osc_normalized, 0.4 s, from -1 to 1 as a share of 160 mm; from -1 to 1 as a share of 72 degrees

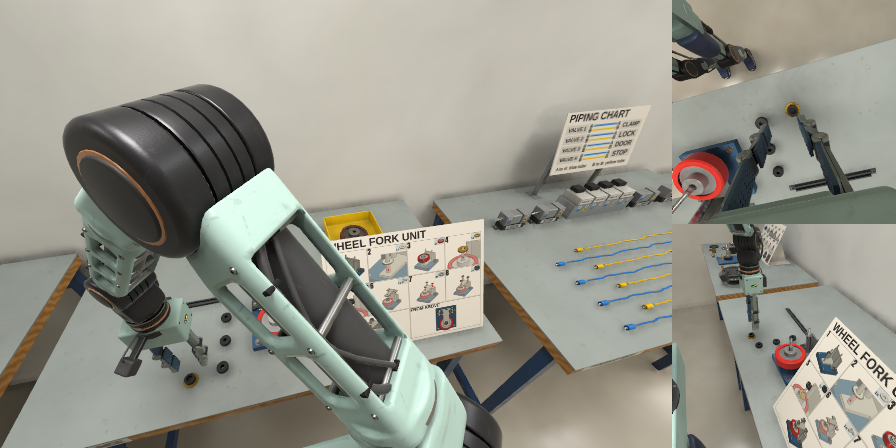R 330 375 89, 0 0 -100, 0 100 0, 48. Base. Camera 2 116 715, 73 -17 -66, -23 -97 0

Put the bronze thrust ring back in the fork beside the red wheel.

[-0.040, 0.116, -0.238, 0.000, 0.000, 0.000, 0.31, 0.000, 0.000, 0.000]
